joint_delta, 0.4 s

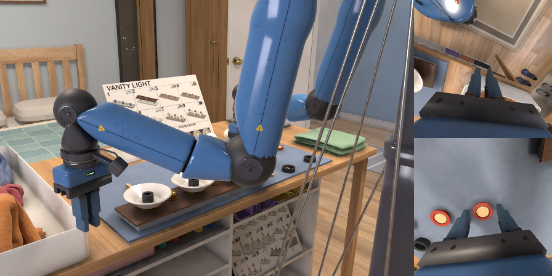R joints 13 10 83 0 -93 -1, 485 -307 831, -1 0 -100, 21 98 0, 59. L joints 35 2 111 0 -113 -35, 370 420 932, 0 0 -100, 0 100 0, 14. Torso joints 758. Base. Camera -226 811 1319, 58 -75 -31, -79 -61 0

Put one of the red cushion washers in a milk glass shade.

R500499498500503500460 B500500500
